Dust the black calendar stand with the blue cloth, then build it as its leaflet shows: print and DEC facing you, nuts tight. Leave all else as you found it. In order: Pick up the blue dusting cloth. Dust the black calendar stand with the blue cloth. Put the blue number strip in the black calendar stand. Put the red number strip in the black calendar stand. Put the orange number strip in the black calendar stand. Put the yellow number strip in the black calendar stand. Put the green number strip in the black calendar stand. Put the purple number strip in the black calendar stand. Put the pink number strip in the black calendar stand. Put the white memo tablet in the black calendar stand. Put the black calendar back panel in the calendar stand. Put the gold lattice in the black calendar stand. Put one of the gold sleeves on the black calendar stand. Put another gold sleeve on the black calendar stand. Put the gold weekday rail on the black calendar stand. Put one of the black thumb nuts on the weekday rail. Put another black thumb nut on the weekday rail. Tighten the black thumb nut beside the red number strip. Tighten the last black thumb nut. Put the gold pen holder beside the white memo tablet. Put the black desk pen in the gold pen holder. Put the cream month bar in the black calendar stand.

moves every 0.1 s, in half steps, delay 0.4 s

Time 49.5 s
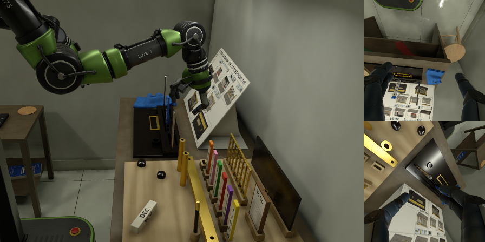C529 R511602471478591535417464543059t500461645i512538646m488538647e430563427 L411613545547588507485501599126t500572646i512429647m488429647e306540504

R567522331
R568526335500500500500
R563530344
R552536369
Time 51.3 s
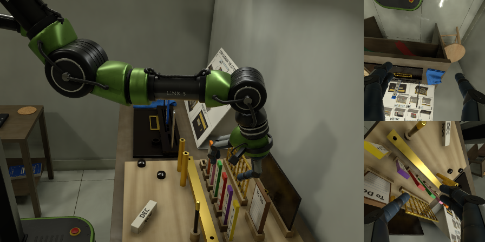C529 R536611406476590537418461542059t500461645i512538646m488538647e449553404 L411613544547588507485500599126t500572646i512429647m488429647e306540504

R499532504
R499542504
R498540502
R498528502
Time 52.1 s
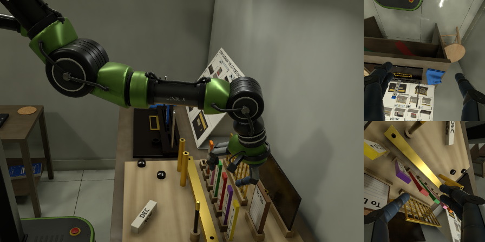C529 R536617407476590537418461542059t500461645i512538646m488538647e450553404 L411613544547588507485500599126t500572646i512429647m488429647e306540504

Rt500519500i500485500
Rt500518501i500486501
Rt500518501i500486501
Rt500519499i500485500
Rt500516498i500485498
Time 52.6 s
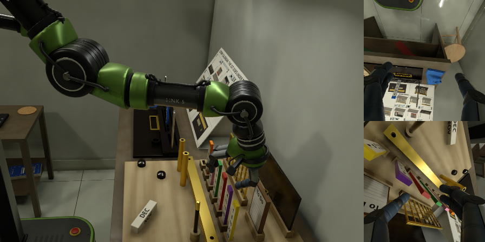C529 R536618407476590537418461542059t500462645i512538646m488538647e450552404 L411613544547588507485500599126t500572646i512429647m488429647e306540504

Ri500484497
Ri500487497
Ri500489497
Rt500504499i500484496
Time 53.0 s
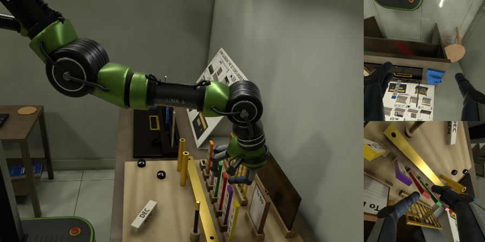C529 R536618407476590537418461542026t500486646i512520647m488538647e450552404 L411613544547588507485500599126t500572646i512429647m488429647e306540504

Rt500506498i500484495
Rt500508497i500483493
Rt500511496i500480490
Rt500513494i500479489
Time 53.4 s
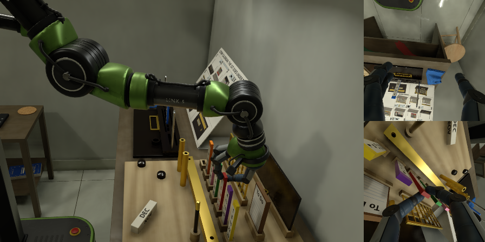C529 R536618407476590537418461542015t500492645i512510646m488538647e450552404 L411613544547588507485500599126t500572646i512429647m488429647e306540504

Rt500515493
R496496501
R496472501
R490446503
R458436520
R417442544
R381456569498500502500
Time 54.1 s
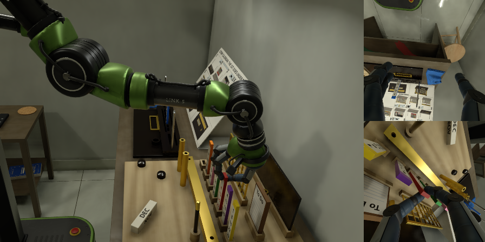C529 R536618407476590537418461542013t500492645i512508647m488538647e450552404 L411613544547588507485500599126t500572646i512429647m488429647e306540504

R359464589
R355470603499500504500
R359474617
R377478630
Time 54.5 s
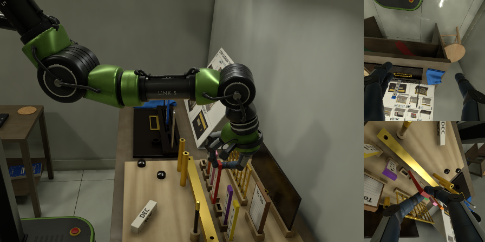C529 R530610410477590537418462542013t500492645i512508647m488538647e444557405 L411613544547588507485500599126t500572646i512429647m488429647e306540504

R395478646
R422482661
R441484672502502502500
R458488678
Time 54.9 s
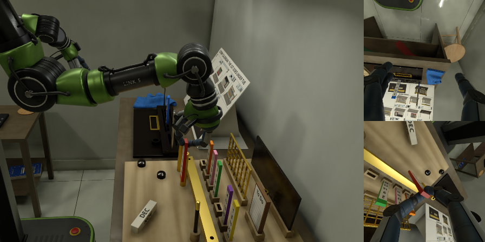C529 R508605426476590536418462543013t500492645i512508647m488538647e425567411 L411613544547588507485500599126t500572646i512429647m488429647e306540504

R465494681503502504500
R467498680501502504500
R465502681501504504500
R467506680
